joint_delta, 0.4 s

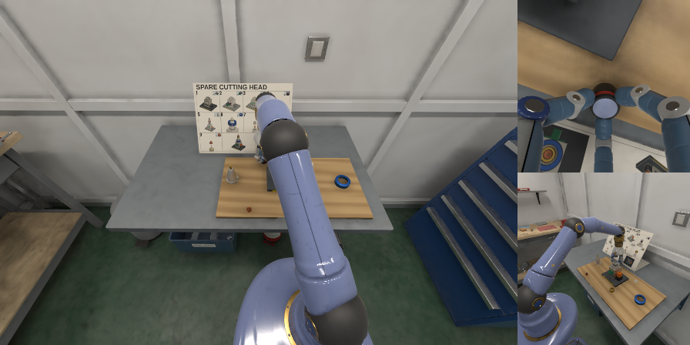R joints -20 48 -20 66 16 68 -81, 635 91 43, 0 0 -100, 16 99 0, 24, tips 0 -18 146, 18 11 146, -18 10 146. Torso joints 505. Base. Camera 18 147 647, 66 -3 -75, -5 -100 0

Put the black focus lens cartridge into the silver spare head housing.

R489453472513503538525485t500512495i485491493m516491492 B500500500
